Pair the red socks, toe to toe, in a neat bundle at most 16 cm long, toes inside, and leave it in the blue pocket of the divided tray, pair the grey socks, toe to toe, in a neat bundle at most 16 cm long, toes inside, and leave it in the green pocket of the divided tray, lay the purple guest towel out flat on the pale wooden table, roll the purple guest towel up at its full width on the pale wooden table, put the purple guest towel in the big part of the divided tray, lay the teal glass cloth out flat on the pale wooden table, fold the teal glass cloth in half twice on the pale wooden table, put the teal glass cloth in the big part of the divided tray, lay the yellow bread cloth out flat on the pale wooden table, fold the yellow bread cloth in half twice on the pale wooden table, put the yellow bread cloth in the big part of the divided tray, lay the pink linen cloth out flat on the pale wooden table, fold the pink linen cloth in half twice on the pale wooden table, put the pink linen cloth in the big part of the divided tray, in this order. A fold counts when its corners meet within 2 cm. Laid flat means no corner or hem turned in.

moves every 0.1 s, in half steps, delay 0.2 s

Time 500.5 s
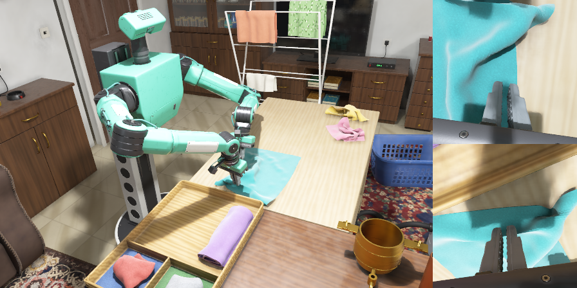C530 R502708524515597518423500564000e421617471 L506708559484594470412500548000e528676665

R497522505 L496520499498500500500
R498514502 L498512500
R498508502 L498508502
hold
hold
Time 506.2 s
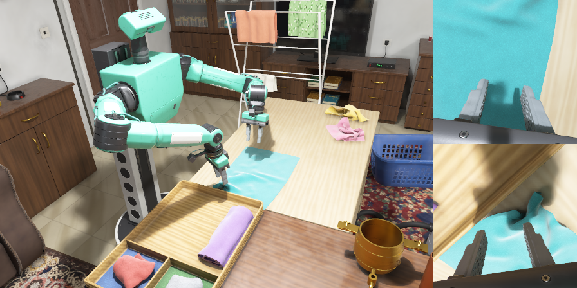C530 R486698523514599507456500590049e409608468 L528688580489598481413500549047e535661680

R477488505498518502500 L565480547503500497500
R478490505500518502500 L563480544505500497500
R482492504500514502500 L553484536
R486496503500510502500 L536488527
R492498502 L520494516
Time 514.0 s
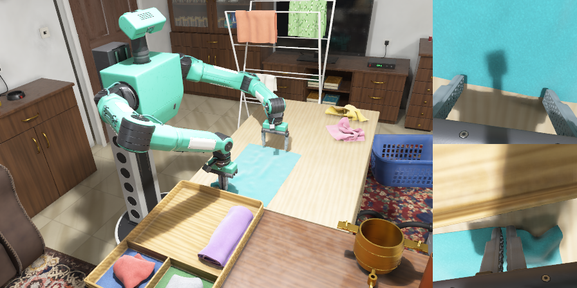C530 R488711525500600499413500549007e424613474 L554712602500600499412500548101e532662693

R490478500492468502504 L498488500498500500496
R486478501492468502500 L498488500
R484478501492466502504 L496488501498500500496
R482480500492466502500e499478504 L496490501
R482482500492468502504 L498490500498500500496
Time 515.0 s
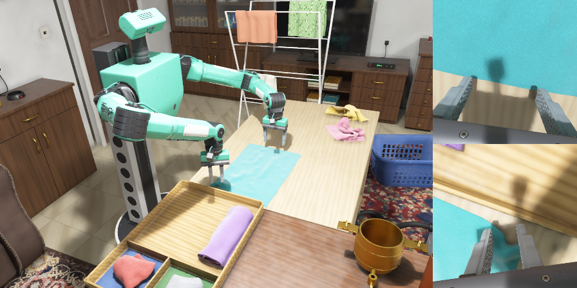C530 R481702525502599485400501492029e423604475 L554707603498600497412500548081e533661694

R487496507491470496503 L498492500498500500497
R489496506491470494500 L498492500
R489498506491468494503 L498492500498500500496
R489498506491468494500e495506495 L498492500
R489498506490468492500e493510495 L498492498498500500497
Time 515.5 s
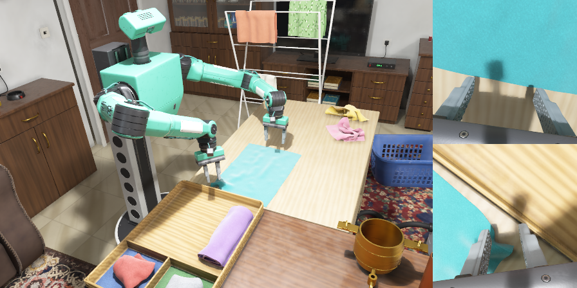C530 R478701526511597479407502464038e422602475 L554705603498600496412500548071e533660694

R489500506490468492500e490520490 L498492498
R489502506490468492505e485528487 L498494500500500500497
R490502508490468492500e487522488 L498492500500500500500
R487502507490468492503e488514492 L498494500498500500497
R488500509490468492500e486518491 L498492500
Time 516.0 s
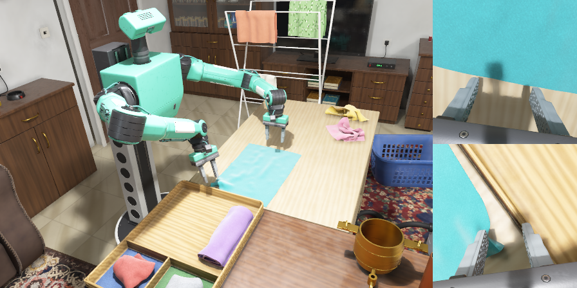C530 R476701528524594475422504438043e419607472 L554704602497600496412500548065e533660694

R488504511492468493503e481532486 L498496500498500500497
R490506510492470493500e485528489 L498496500
R491508508490470492503e490518492 L498494500500500500497
R490508510490468492500e484526491 L498496500
R488508511490468492500e475538487 L498496500498500500500
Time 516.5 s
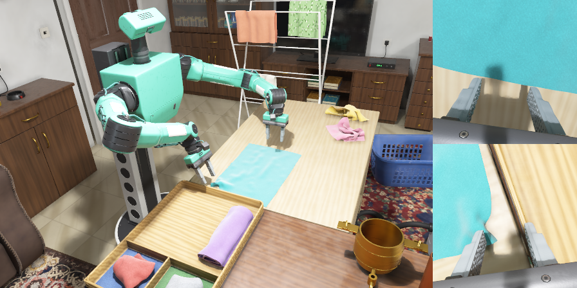C530 R474703530537590476442503418052e415612470 L554703602497600494412500548056e533660695

R490508508492474493500e475538487 L498496500
R491508504495482495500e479530490
hold
R497504503500498498505 L498500500500500500503
R498504502500500500500 L498500500
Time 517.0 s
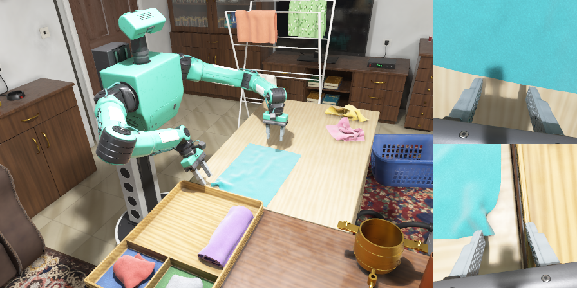C530 R472704532546586479460500408052e410619467 L554702602497600493412500548056e533659695

L500498500500500500495
R498502498502500502497
hold
hold
hold
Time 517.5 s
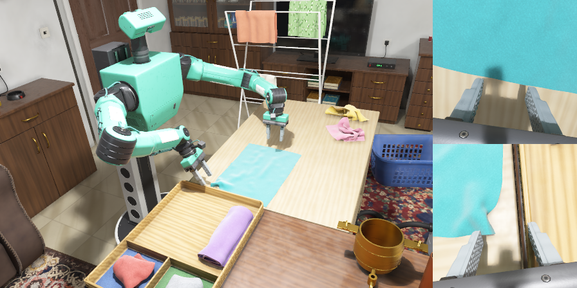C530 R472704532546586480460500408057e410619467 L554702602497600494412500548054e533659695

hold
R498496502
R501492504502502500496
R504490507
R505492513500502500493
R506494519
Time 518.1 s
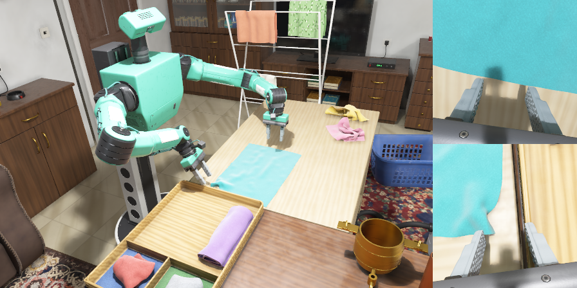C530 R472704532546586480460500409050e410619467 L554702602497600494412500548054e533659695

R507496523500500500497
R505498522
R502498518
hold
hold
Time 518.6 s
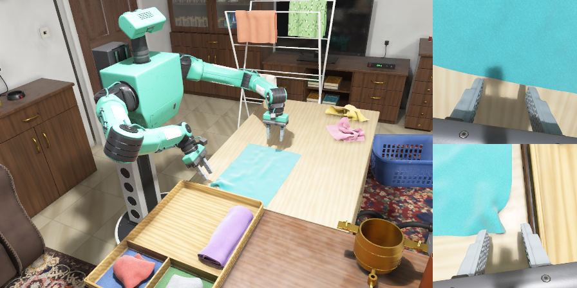C530 R474703537546587480459500409040e417619470 L554702602497600494412500548054e533659695

hold
hold
R500498500502506502500
R502496500505514503503
R505494497508524507500
R507492496508530509500
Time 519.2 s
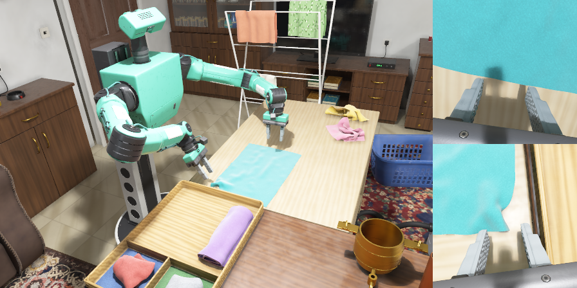C530 R474702537545587479457501410040e418619470 L554702602497600494412500548054e533659695

R507492494508534509500
R505494497510534508504
R505496497510534508500
R505496497510534508500e514498507
R507496496510534508500e514496507
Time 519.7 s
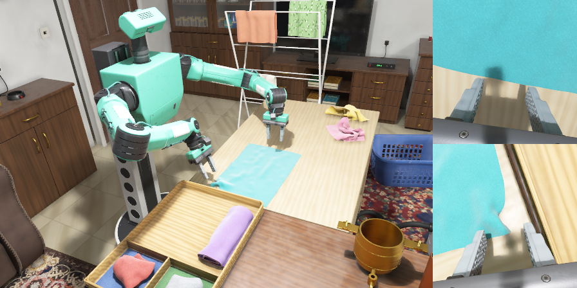C530 R476701536532592476434503425047e421619471 L554702602497600494412500548054e533659695

R507494496508534509504
R505496497508532509500
R505498497509532506500
R505498497509534506500
R505498497510534508504
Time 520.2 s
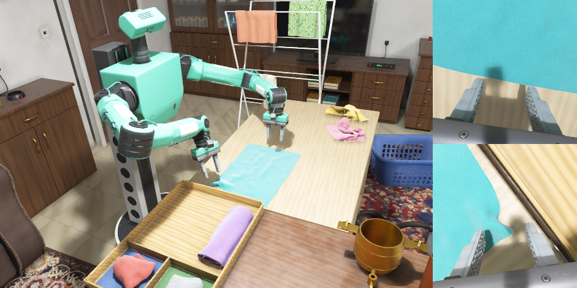C530 R478701535517596476414503449051e424619473 L554702602497600494412500548054e533659695

R505500497510534508500
R505500497509534504500
R505500495508534500500
R507500492508534498503
R507502492508536498500
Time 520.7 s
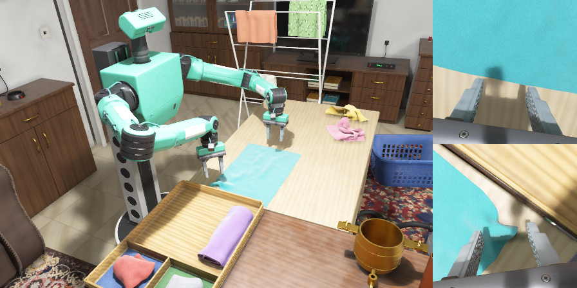C530 R480701534505598481403501478055e424622473 L554702602497600494412500548054e533659695

R509506494508536498500
R509506494508534498500e498508500
R509504494508534498504e498506498 Le501502496
R509504494508534498500e495508497
R509504494508536498500
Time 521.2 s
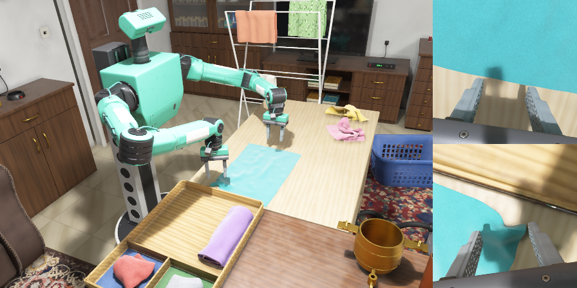C530 R482702533501599487400503509062e423624472 L554703602497600494412500548054e533660695

R505512495508534498500
R505512495508534498503
R503510495508534498500
R500510498508534498500
R498512498506532499500
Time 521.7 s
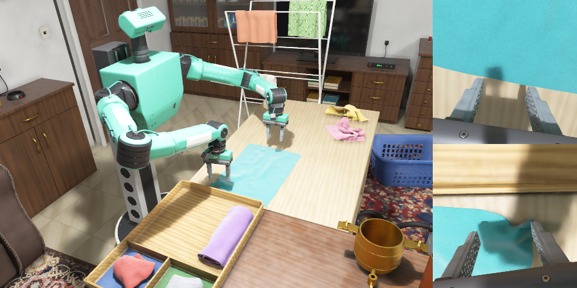C530 R484705531499600494408502540065e421627471 L554702602497600494412500548054e533659695

R498518498506526499500
R498526500503520497500
R496530501502514498500
R496528501502508500500
R498522498
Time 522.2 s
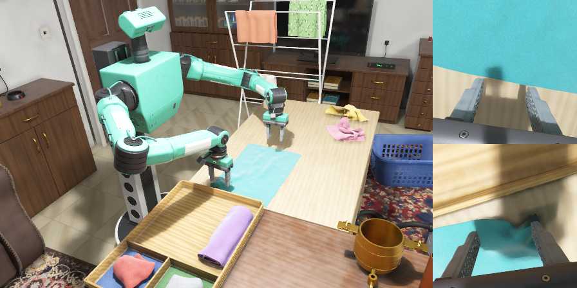C530 R484710531500600499420501561065e419632470 L554702602497600494412500548054e533659695

R500516498
R500512498500500498500
R498510498
hold
hold
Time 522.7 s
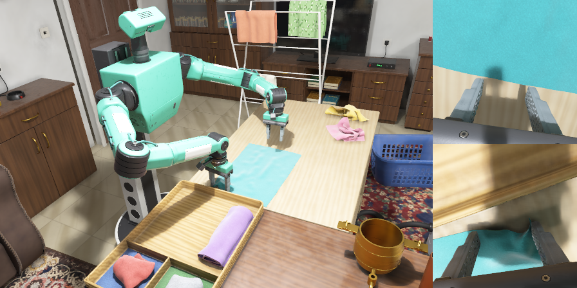C530 R484715530500600500422500563065e418634470 L554702602497600494412500548054e533659695

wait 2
R498502500
R498506500
R498508500
R500506502
hold
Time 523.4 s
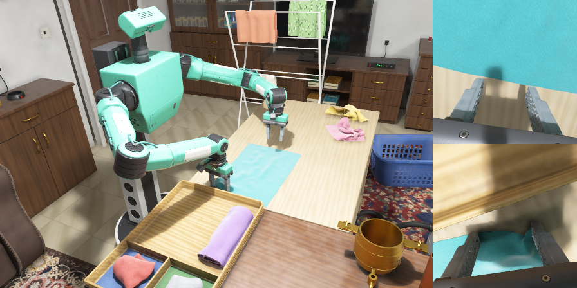C530 R484716530500600500422500563065e418635470 L554702602497600494412500548054e533659695

hold
R498504500
L498498500
R498502500498498500505
R494502501498496500500
R492502502500494500505
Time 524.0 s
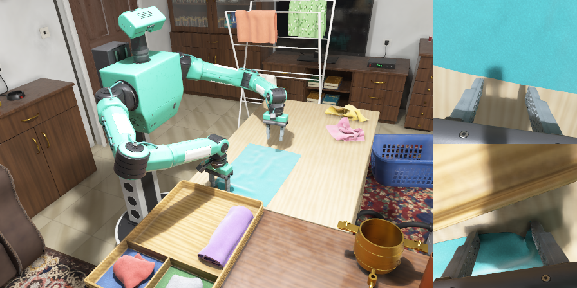C530 R484716530500600500422500562067e418635470 L554702602497600494412500548054e533659695

R492502502500492500500
R492504502500492498504
R492502502500492498500
R492502500500492500505
R492504500498492500500
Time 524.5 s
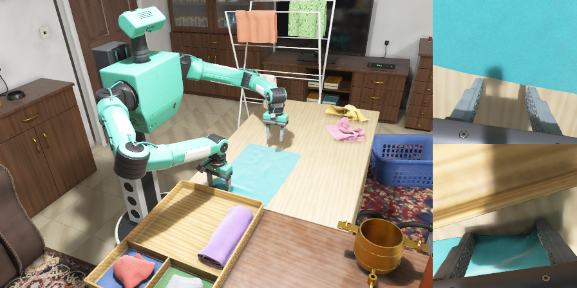C530 R483716531500600500418500558079e418635470 L554702602497600494412500548054e533659695

R492504500498492500504
R492502500498492500500
R492502500500494500500
hold
hold
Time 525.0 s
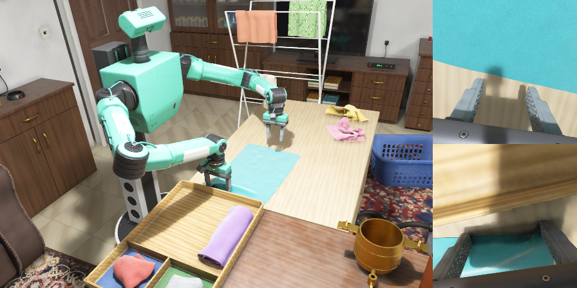C530 R482716531500600500415500552087e417635470 L554702602497600494412500548054e533659695

hold
R498496500
R498490498
R498482498
R496474499498500498492
R498468498
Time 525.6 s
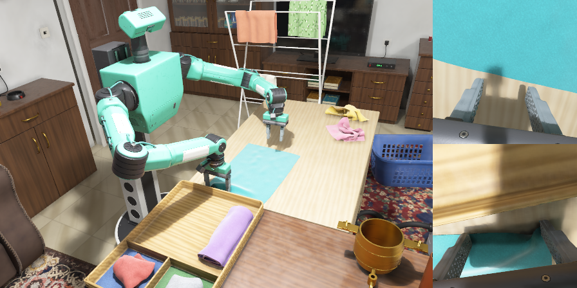C530 R482715530500600500414500551087e417634470 L554702602497600494412500548054e533659695

R503464495498500500490
R512458489497498503500
R521452483497498503489
R530450479497500503500
R534450478496500501495
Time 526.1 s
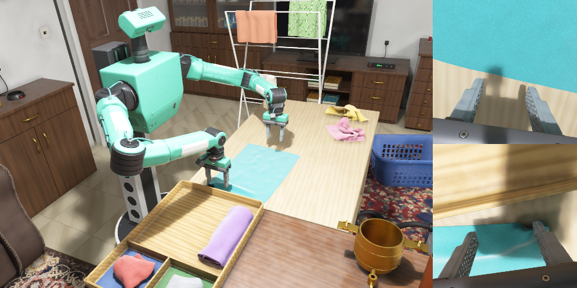C530 R483706529499600498414500550060e417629469 L554702602497600494412500548054e533659695

R531460481496500501500
R523468485496500501500
R512482491
hold
hold
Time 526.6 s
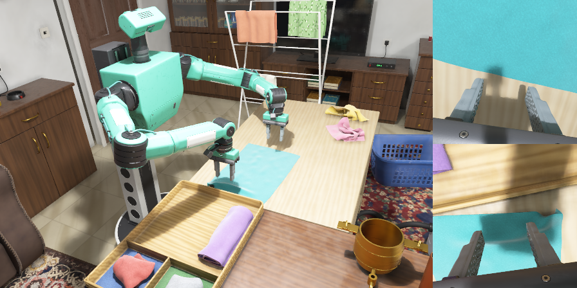C530 R491696524498600495414501551054e420624471 L554702602497600494412500548054e533659695

hold
hold
R506496511502502500500 L494510499502502500516
R515492523504502499500 L489522496503506497540
R526488535505502497500e534498515 L486534493507510496533
R531486540505502497500e537494519 L486540493507512496520
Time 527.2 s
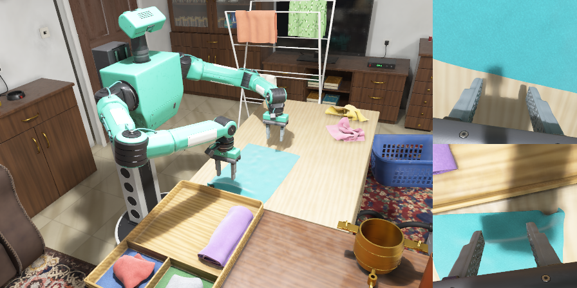C530 R492695525498600496414501551054e422624471 L553704602497600494413500549078e533660695

R528488535505504497500 L489538494505508497500
R520494528 L494534499503506497500
R515490521 L500520500
R509494521 L498520500
R505496513 L498512500
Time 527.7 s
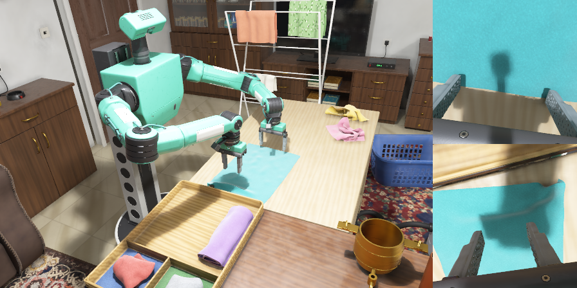C530 R499693533500600499415500553054e429624475 L551713601500600499417500556108e532664692

R502498508 L498504500
L498500500
hold
hold
L498500500
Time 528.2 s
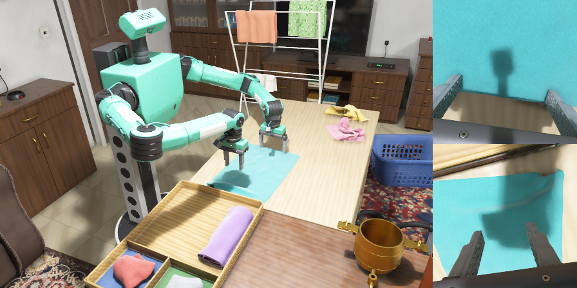C530 R500693535500600499415500553054e431623476 L551716601500600499417500556108e532664692

L498506500
L498508500
hold
L498502500
hold
L501502504
L504502511502498500500
L508502517
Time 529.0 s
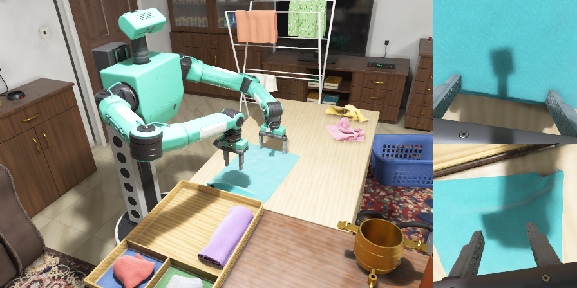C530 R500693535500600499415500553054e431624476 L551717601500600499417500556108e532665692

L509502521
L509502521500498500500
L508502519500496500500
L508502519
L508502519
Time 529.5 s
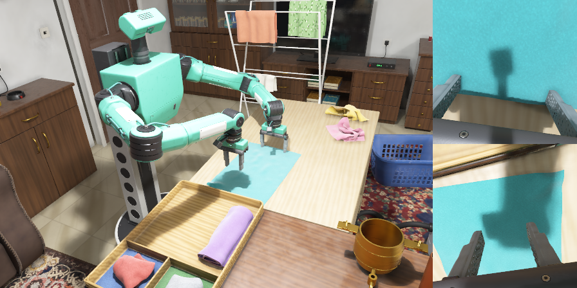C530 R500693535500600500415500553054e431624476 L553717604500600500416500554108e531664695

L509502521500498500500
L508502519500496500500
L508500519
L508500519
L509502521500496500500
